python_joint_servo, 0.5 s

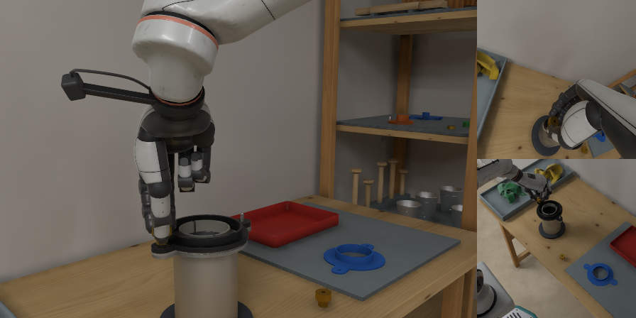R joints -35 10 105 -61 64 69, 594 230 189, 2 -2 -100, 88 -48 3, 17, tips 22 45 176, 33 83 177, 8 83 177, -14 59 81, -31 59 73. Torso joints 505. Base. Camera 26 574 404, 74 -64 -18, -65 -76 0
arm.servo_j([-0.610, 0.178, 1.835, -1.066, 1.114, 1.206])
arm.gripper.move(0.017)
arm.move_thumb(0.022, 0.045, 0.176)
arm.move_index(0.033, 0.083, 0.177)
arm.move_middle(0.008, 0.083, 0.177)
arm.move_ring(-0.014, 0.059, 0.081)
arm.move_little(-0.031, 0.059, 0.073)
torso.move(0.505)
base.move(0.000, 0.000, 0.000)

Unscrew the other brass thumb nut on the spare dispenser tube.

arm.servo_j([-0.445, 0.044, 1.999, -0.561, 0.554, 0.475])
arm.gripper.move(0.002)
arm.move_thumb(0.022, 0.066, 0.169)
arm.move_index(0.032, 0.072, 0.174)
arm.move_middle(0.008, 0.073, 0.173)
arm.move_ring(-0.015, 0.060, 0.080)
arm.move_little(-0.030, 0.059, 0.072)
